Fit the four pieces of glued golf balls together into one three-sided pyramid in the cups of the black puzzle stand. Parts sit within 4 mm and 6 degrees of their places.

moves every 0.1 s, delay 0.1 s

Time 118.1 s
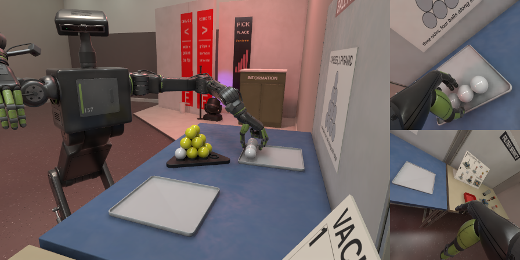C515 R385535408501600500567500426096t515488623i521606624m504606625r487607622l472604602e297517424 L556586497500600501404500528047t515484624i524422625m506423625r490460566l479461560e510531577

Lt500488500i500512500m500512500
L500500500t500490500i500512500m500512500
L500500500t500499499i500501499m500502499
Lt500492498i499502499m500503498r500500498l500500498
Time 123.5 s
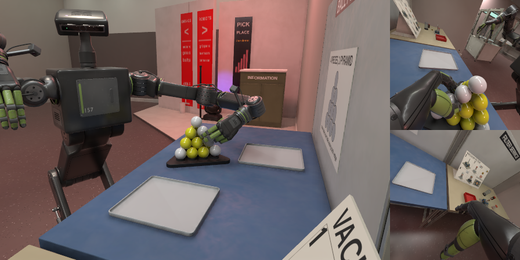C515 R385535408501600500567500426096t515488623i521606624m504606625r487607622l472604602e297517424 L508570480424559528533498594022t516472624i523436625m507435625r490457556l478458551e512541549

L498502502
hold
hold
L497502502t500490497i500504499m499505498
Lt500501500i500501500m500501500
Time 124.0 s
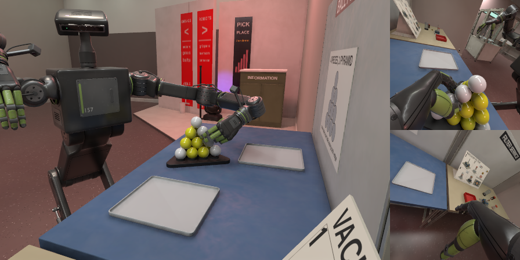C515 R385535408500600500567500426096t515488623i521606624m504606625r487607622l472604602e297517424 L508571480425559528533498594022t516472624i523435625m506435625r490457556l478458551e512541549

Lt500502500i500498500m500498500
L498502502t500504500i500496500m500496500
L500500501t500510501i500489500m500489500r500501502l500501501
L504496500t499513501i500488500m500488500r500504504l500500503
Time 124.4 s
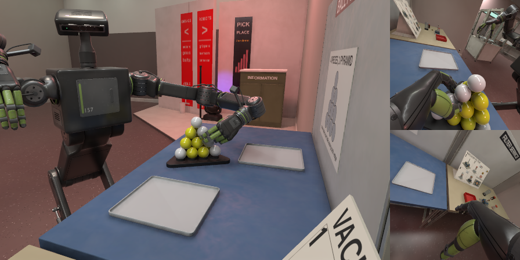C515 R385535408501600500567500426096t515488623i521606624m504606625r487607622l472604602e297517424 L508571480424559528533497594030t516475623i523429625m506429625r490457556l478458551e512542549

L510488497500500499500t499514501i500490500m500492500r500501505l500501503
L514479493499500497500t499505500i500497500m500498500r500501503l501502506
L514469488498500494500t500499500i500501500m500501500r500499504
L512462486497500491500l500500503
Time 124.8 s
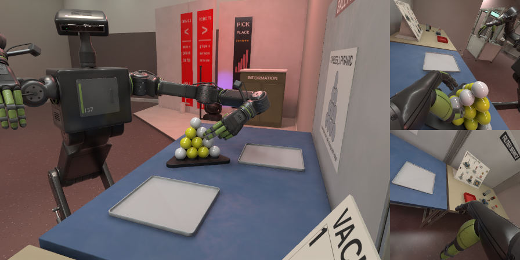C515 R385535408500600500567500426096t515488623i521606624m504606625r487607622l472604602e297517424 L514563477427563527533497594049t515486624i523421625m507422625r490459562l479461557e512537543

L506454485495501487500r500499503l500500502
Re500500500 L499450484494501485500r500500502e500468493
L493449484494500484500e500467496
L491450484494500485500r500501501e497471496
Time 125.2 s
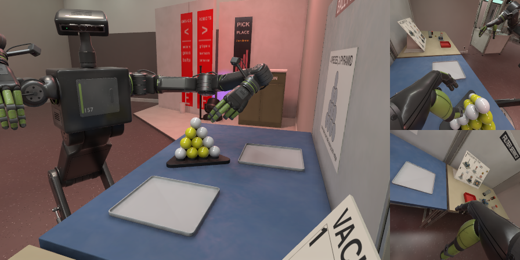C515 R385535408500600500567500426096t515488623i521606624m504606625r487607622l472604602e297517424 L515543469442579522533498594046t515484624i523422625m507422625r490459565l478461559e512524539

L490456486495500487500r500501501e496476495
L490464489496500490500e496479496
L493474493497500493500
L495483496498500495500
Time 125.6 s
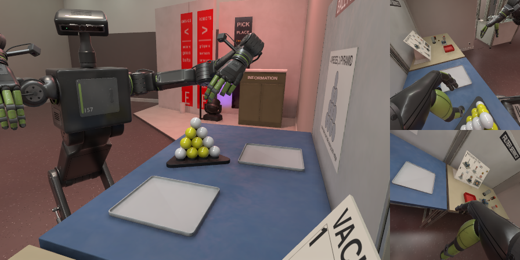C515 R385535408501600500567500426096t515488623i521606624m504606625r487607622l472604602e297517424 L512527463457588517533498594047t515484624i523422625m507422625r490460566l478461559e511515537

L498492499
hold
hold
hold
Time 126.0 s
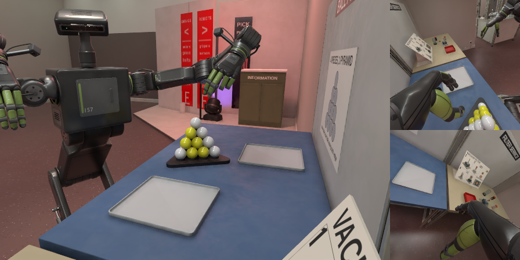C515 R385535408500600500567500426096t515488623i521606624m504606625r487607622l472604602e297517424 L512526463458589516533498594047t515484624i523422625m507422625r490460566l478461559e511514536

hold
hold
hold
hold
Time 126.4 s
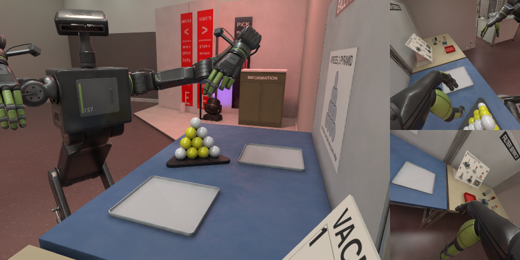C515 R385535408501600500567500426096t515488623i521606624m504606625r487607622l472604602e297517424 L512526463458589516533498594047t515484624i523422625m507422625r490460566l478461559e511514536

hold
hold
hold
hold
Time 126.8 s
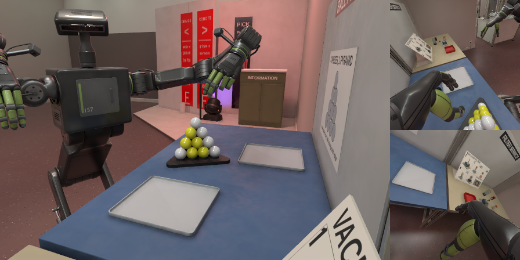C515 R385535408501600500567500426096t515488623i521606624m504606625r487607622l472604602e297517424 L512526463458589516533498594047t515484624i523422625m507422625r490460566l478461559e511514536

done
